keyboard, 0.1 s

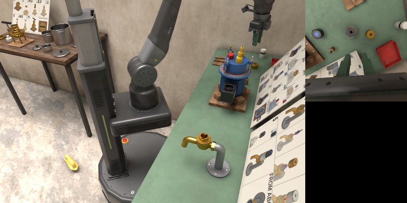R 484 506 1092, 8 99 9, 73 -12 68, 26. Base. Camera 1459, -4 61 79, 100 6 0

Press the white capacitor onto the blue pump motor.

> d12 f8 w16 q9 l2 z24
